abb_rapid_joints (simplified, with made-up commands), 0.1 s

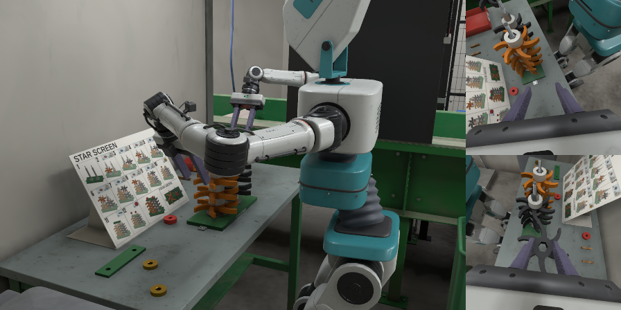R joints 103 71 -96 99 124 -77 -59, 452 -256 224, 4 56 -83, 100 -7 0, 49. L joints 87 65 -78 103 120 -88 -68, 405 223 209, -15 -50 -85, -96 29 0, 64. Torso joints 337. Base. Camera -137 1348 630, 34 -90 -27, -93 -36 1
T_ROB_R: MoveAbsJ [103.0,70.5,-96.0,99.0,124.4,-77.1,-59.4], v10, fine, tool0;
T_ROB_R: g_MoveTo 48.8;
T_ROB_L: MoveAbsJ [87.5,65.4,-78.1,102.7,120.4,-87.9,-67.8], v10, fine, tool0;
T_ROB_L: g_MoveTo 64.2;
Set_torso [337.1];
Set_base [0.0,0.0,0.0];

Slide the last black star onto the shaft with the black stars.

T_ROB_R: MoveAbsJ [108.1,66.0,-95.7,98.6,127.0,-78.4,-54.0], v400, fine, tool0;
T_ROB_R: g_MoveTo 38.9;
T_ROB_L: MoveAbsJ [86.3,70.8,-78.6,100.9,119.5,-90.5,-74.3], v300, fine, tool0;
Set_base [-0.1,0.0,0.0];
